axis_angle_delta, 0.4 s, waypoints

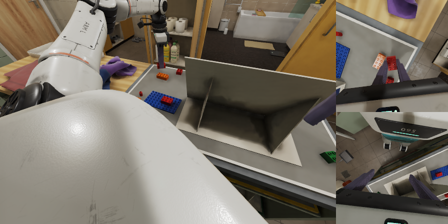R 304 -32 316, 0 0 -100, 1 100 0, 128. L 475 634 68, 1 1 -100, 41 91 1, 30. Base. Head 54 49. Camera 116 64 418, 38 54 -75, 81 -58 0

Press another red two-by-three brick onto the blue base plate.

right position: -0.1 0.0 0.0; rotation: 0.12 -0.99 0.08 0.1
left position: -10.3 -12.6 0.8; rotation: 0.00 0.02 -1.00 24.6; gripper: 0.0
head: -0.1 0.0
